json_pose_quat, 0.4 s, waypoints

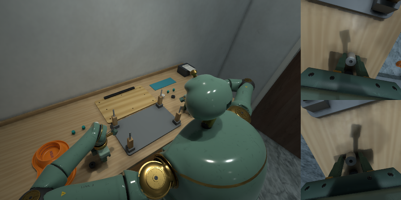R 400 -314 18, 0 0 -100, 100 0 0, 44. L 401 310 20, 0 0 -100, -100 1 0, 27. Base. Camera -14 386 772, 57 -48 -67, -58 -81 8
{"right": {"position": [0.400, -0.314, 0.018], "rotation": [0.001, 0.708, 0.706, 0.002], "gripper": 0.044}, "left": {"position": [0.401, 0.310, 0.020], "rotation": [0.001, 0.705, -0.709, 0.000], "gripper": 0.027}, "base": [0.000, 0.000, 0.000]}

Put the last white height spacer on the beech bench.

{"right": {"position": [0.400, -0.314, 0.019], "rotation": [0.002, 0.705, 0.709, -0.001]}, "left": {"rotation": [-0.001, 0.710, -0.704, 0.001], "gripper": 0.044}, "base": [0.000, 0.000, 0.001]}
